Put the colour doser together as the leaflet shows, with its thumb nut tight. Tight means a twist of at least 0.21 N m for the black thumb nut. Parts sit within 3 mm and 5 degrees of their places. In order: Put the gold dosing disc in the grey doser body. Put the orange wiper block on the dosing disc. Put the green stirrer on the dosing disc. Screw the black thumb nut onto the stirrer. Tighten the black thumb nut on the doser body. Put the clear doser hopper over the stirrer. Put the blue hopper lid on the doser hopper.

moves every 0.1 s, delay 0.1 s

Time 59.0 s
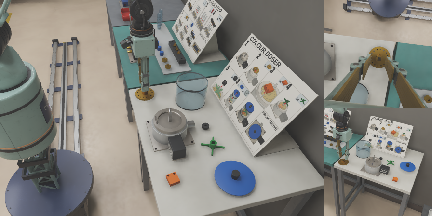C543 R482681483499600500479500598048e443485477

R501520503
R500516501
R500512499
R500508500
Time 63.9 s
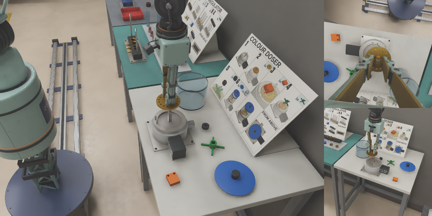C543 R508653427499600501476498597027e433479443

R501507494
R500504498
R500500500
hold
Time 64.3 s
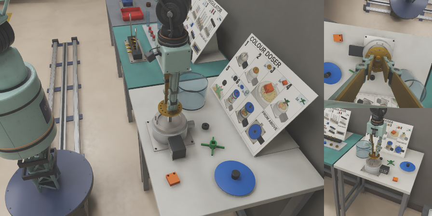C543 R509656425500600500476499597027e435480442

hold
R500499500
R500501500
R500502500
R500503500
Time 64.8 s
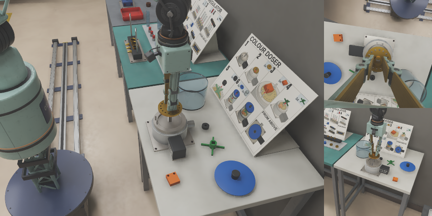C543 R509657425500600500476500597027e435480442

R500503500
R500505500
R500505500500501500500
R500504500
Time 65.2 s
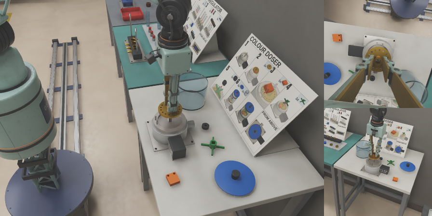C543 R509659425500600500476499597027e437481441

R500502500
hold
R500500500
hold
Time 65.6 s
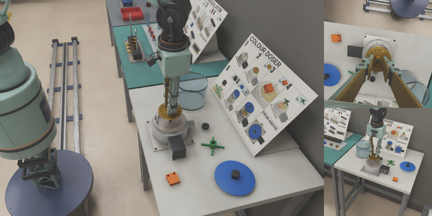C543 R509660425500600500477500597027e437482441

hold
hold
R499499500
R499501500
R500503500
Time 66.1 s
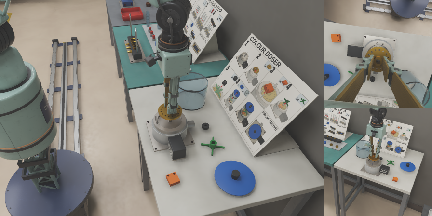C543 R509661425500600500477500597027e438482441

R500504500
R500505500
R500506500
R500507500
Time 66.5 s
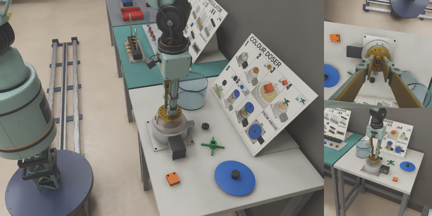C543 R509663425500600500477499597027e439483441

R500507500
R500507500
R500508500
R500508500
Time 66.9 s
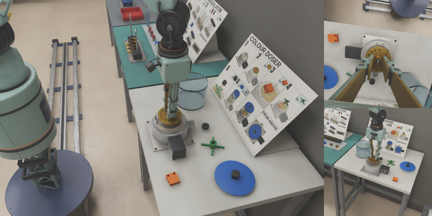C543 R509667425500600500477499597027e442485440

R500507500
R500507500
R499507500
R499506500
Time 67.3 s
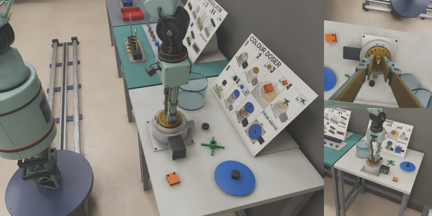C543 R509670425500600500477499597027e444487440

R499505500
R500503500
R500502500
hold
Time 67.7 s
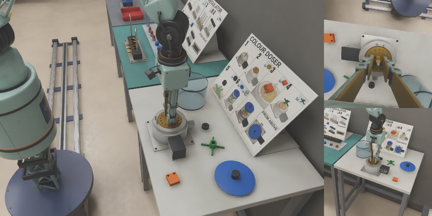C543 R509673425500600500477499597027e445488439

hold
R500501500500500500529
R500500500
hold
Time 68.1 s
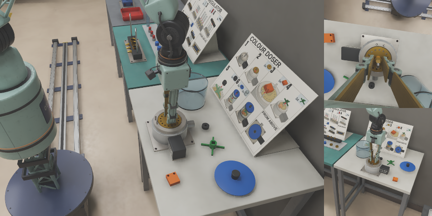C543 R509673425500600500477500597032e446488439

hold
hold
hold
hold
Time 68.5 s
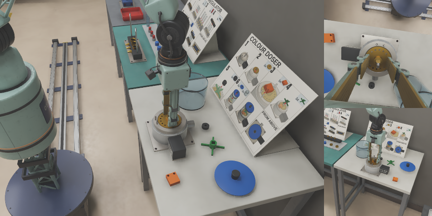C543 R509673425500600500477500597056e445488439

hold
R500494500
R500486500
R500477500
R500470499
R500462497500501500500
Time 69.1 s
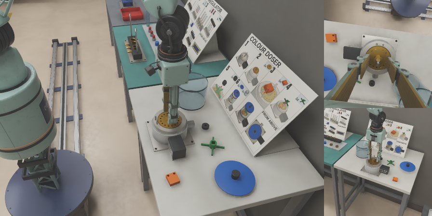C543 R509666425500600500477500597056e440484441

R499458494500503501500
R500467485500509501500
R501480477501515501500
R501494472501518501500
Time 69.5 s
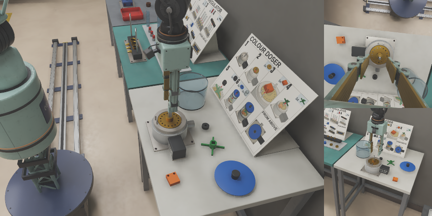C543 R509651421500600500486500599056e431478440

R501502471500519501500
R501506472499519500500
R501507472499519500500
R500506472499518500500
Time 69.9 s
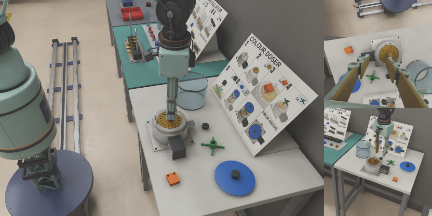C543 R509651409500600501513499599056e432480433

R500506472499518500500
R500506473499518500500
R500506473499518500500
R500506472499518500500
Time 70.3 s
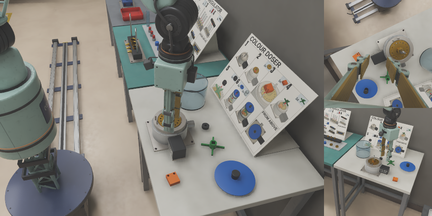C543 R509654397500600502539499592056e434483426

R500505472499518500500
R501505472499518500500
R501507473499519500500
R500508473499518500500
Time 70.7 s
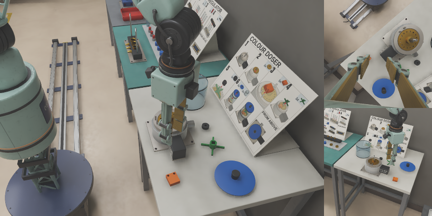C543 R510656386499600502562499579056e436486419

R500509474499518499500
R500515476499518499500
R500522479499518500500
R501533485499517500500
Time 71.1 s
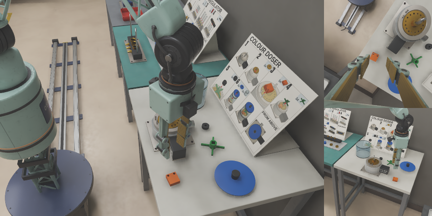C543 R509661375500600502580499559056e439491412

R501541492498515500500
R500540497498511500500
R500534500499508499500
R499525500499506499500
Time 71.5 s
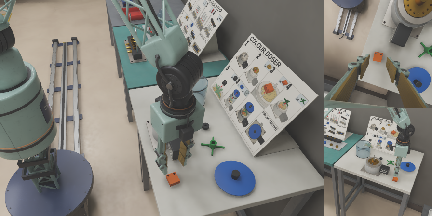C543 R510677372499600501590500543056e447500407

R499518500499505499500
R499509501
hold
hold
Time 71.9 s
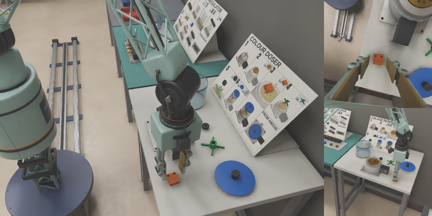C543 R509684372500600501593500537056e449503406

R500500500
hold
hold
R500500500
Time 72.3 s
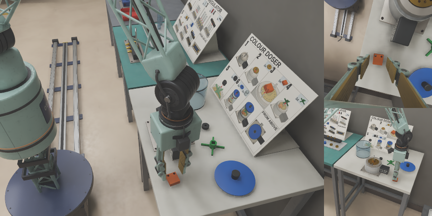C543 R509684372500600501593499537056e449503406

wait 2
R500503500
R500506500500500500497
R501509500
R501510500500500500495
R501511500
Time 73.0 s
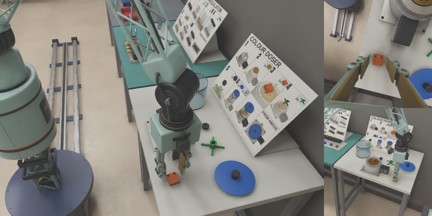C543 R510686372500600501593500537052e450505405

R500512500
R500510501
R500507501
hold
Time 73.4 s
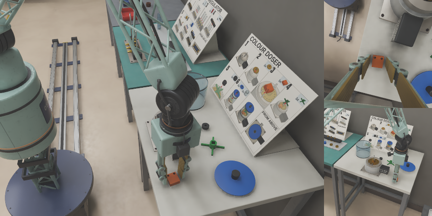C543 R510691372500600501593500537051e452507404

hold
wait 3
R500499500
hold
hold
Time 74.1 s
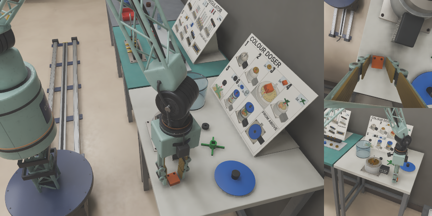C543 R510691372500600501593500537051e452507404

hold
R500500500500500500460
R500500500500500500460
R500500500500500500460
R500500500500500500460
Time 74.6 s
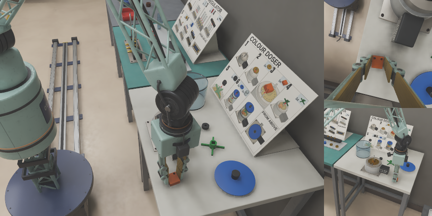C543 R510691372500600501593500537035e452507404

hold
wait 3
R500493500500499500500
R500486500500498500500
R499476501500497500500
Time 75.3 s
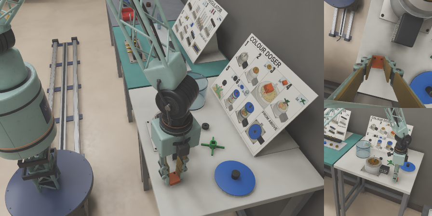C543 R510688372501600500592499539035e451505405

R499470501500495500500
R499460503500493501500
R499454505501491501500
R498459511501487501500
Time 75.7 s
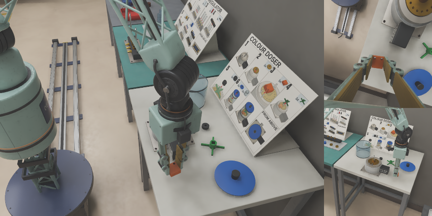C543 R509673373501600500588499547035e443496410

R496469516501484501500
R495482521500482501500
R495489523500481501500
R494495524500481501500
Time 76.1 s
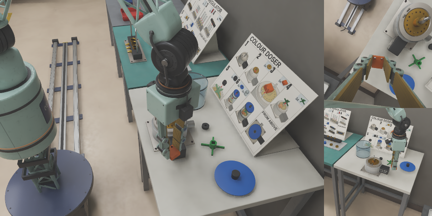C543 R507663381501600500573500568035e437489417

R494497524501481501500
R494497525501481500500
R495497525501481500500
R494495525501481500500
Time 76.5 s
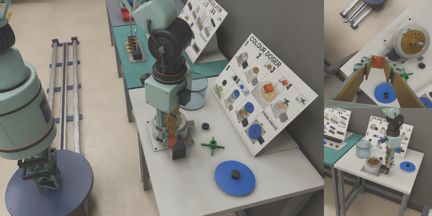C543 R505662391501600500552500586035e436485423

R495496524501482501500
R494497524501482501500
R495497524501481501500
R495496524501481500500
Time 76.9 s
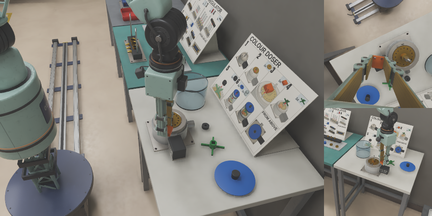C543 R503660402500600500527500596035e434482429

R494496524501482500500
R493497524501482501500
R494497524501481501500
R494499525501481501500
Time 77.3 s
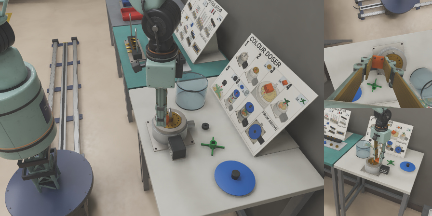C543 R500659412500600500500500600035e432479435

R495501525501482500500
R496509522501486500500
R496516518501490500500
R498519510501495500500
